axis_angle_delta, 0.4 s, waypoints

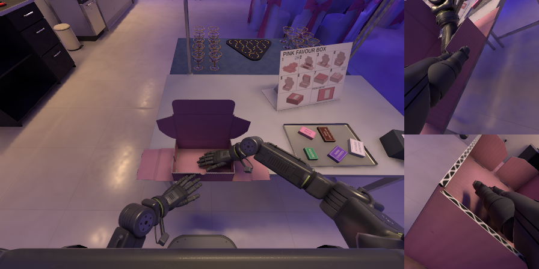R 425 -69 765, -8 9 -99, 12 99 8, 25, tips 47 87 63, 22 120 81, 4 129 85, -14 122 82, -33 103 72. L 282 65 805, 16 -15 -98, -69 69 -22, 25, tips 47 -87 62, 23 -120 81, 3 -129 86, -16 -125 73, -33 -103 72. Base. Head 0 53. Camera 122 0 1415, 60 0 -80, 0 -100 0

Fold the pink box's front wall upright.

right position: -0.2 -0.3 -1.0; rotation: -0.91 0.40 0.03 2.9; gripper: 1.0; thumb: 0.1 0.0 0.0; index: 0.0 0.1 0.0; middle: -0.1 -2.6 1.9; ring: 0.0 -0.2 0.3
left position: -0.9 -0.1 -0.7; rotation: -0.76 -0.65 0.00 2.4; gripper: 2.5; thumb: 0.0 0.0 0.0; ring: -0.3 -0.1 0.1; little: 0.0 -0.1 0.0
base: 0.0 0.0 0.0
